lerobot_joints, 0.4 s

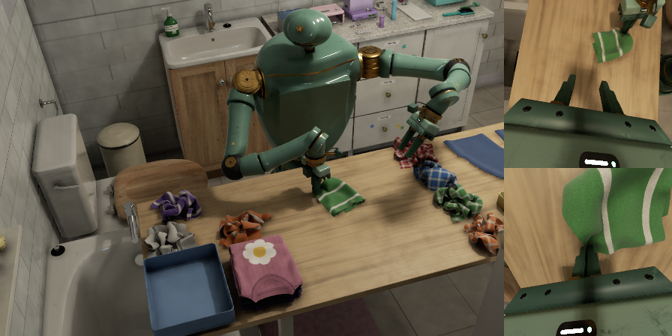R joints 66 26 -68 121 114 -139 31, 404 -83 22, 4 0 -100, 97 25 4, 2. L joints 102 56 -78 103 138 -86 -26, 524 179 211, 8 -58 -81, -99 7 -16, 45. Torso joints 236. Base. Camera 1736 -585 1243, -77 16 -62, 26 96 -7
{"right_j1.pos": 66.2, "right_j2.pos": 26.4, "right_j3.pos": -68.0, "right_j4.pos": 121.1, "right_j5.pos": 113.8, "right_j6.pos": -138.8, "right_j7.pos": 31.4, "right_grip.pos": 2, "left_j1.pos": 102.4, "left_j2.pos": 56.4, "left_j3.pos": -77.7, "left_j4.pos": 103.4, "left_j5.pos": 137.9, "left_j6.pos": -85.9, "left_j7.pos": -25.9, "left_grip.pos": 41, "t1.pos": 236.2, "forward.pos": 0.0, "left.pos": 0.0, "turn_left.pos": 0.0}

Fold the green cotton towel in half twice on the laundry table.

{"right_j1.pos": 72.0, "right_j2.pos": 26.2, "right_j3.pos": -69.4, "right_j4.pos": 121.2, "right_j5.pos": 118.8, "right_j6.pos": -138.0, "right_j7.pos": 34.9, "right_grip.pos": 3, "left_j1.pos": 102.3, "left_j2.pos": 56.4, "left_j3.pos": -77.7, "left_j4.pos": 103.4, "left_j5.pos": 137.9, "left_j6.pos": -85.9, "left_j7.pos": -25.9, "left_grip.pos": 41, "t1.pos": 236.3, "forward.pos": 0.0, "left.pos": 0.0, "turn_left.pos": 0.0}
